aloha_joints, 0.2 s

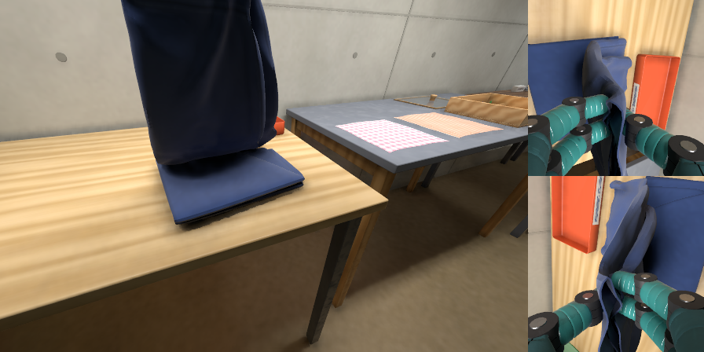R joints 101 65 -66 108 -98 77 52, 534 -134 351, 54 16 -83, -80 -23 -56, 0, tips 0 -8 146, 12 4 146, -12 6 148. L joints 126 39 -90 97 87 -78 -91, 509 -6 351, 55 4 -83, 83 6 55, 0, tips 0 5 146, 12 -13 146, -12 -10 148. Torso joints 486. Base. Head -20 32. Camera 192 -31 264, 80 -29 -53, -34 -94 0
[2.198, 0.687, -1.568, 1.689, 1.527, -1.369, -1.585, 0.00, 0.000, 0.005, 0.146, 0.012, -0.013, 0.146, -0.012, -0.010, 0.148, 1.762, 1.132, -1.160, 1.878, -1.705, 1.346, 0.905, 0.00, 0.000, -0.008, 0.146, 0.012, 0.004, 0.146, -0.012, 0.006, 0.148, 0.486, 0.000, 0.000, 0.000, -0.349, 0.559]

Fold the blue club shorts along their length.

[2.196, 0.686, -1.566, 1.705, 1.530, -1.372, -1.571, 0.00, 0.000, -0.010, 0.137, 0.012, -0.004, 0.142, -0.012, 0.006, 0.141, 1.759, 1.140, -1.159, 1.898, -1.700, 1.354, 0.915, 0.00, 0.000, 0.024, 0.125, 0.012, -0.019, 0.132, -0.012, -0.022, 0.132, 0.486, 0.000, 0.000, 0.000, -0.349, 0.559]
